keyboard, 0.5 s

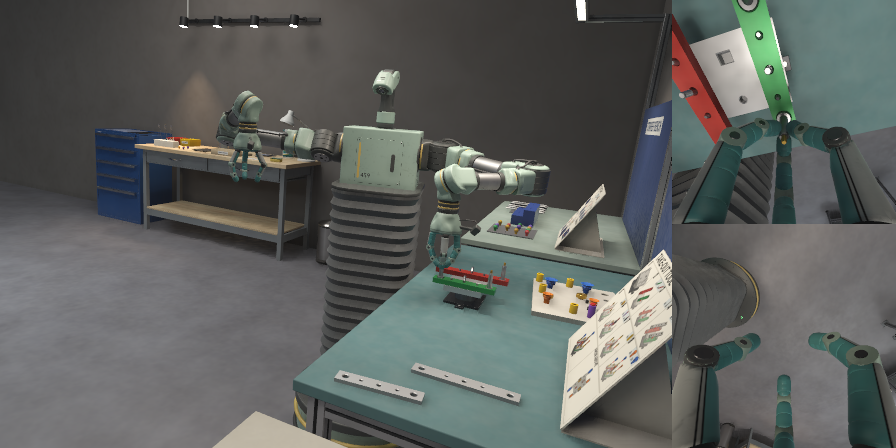R -288 244 1667, 0 100 0, -97 0 23, 63, tips 0 -39 147, 34 20 147, -34 20 147. L 333 403 1340, 1 100 -2, -20 -2 -98, 6, tips 0 11 146, 10 -6 145, -9 -5 145. Base. Camera 513, 2 23 97, 100 -7 0

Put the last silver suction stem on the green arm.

R> x1 L> f1 s1 x6 thumb 0 9 6 index 10 -7 7 middle -10 -7 7
